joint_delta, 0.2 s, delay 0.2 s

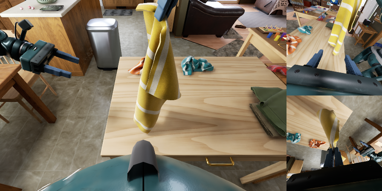R joints 119 31 -80 101 -74 88 -145, 436 -41 1320, 32 27 -91, -65 76 0, 6. L joints 69 62 -68 80 144 -77 -82, 496 246 1136, 0 -91 -42, -100 0 0, 70. Torso joints 493. Base. Head 0 48. Camera 108 0 1420, 67 0 -74, 0 -100 0

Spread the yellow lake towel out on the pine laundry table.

R500500500500500500500501 B500500500 E500500
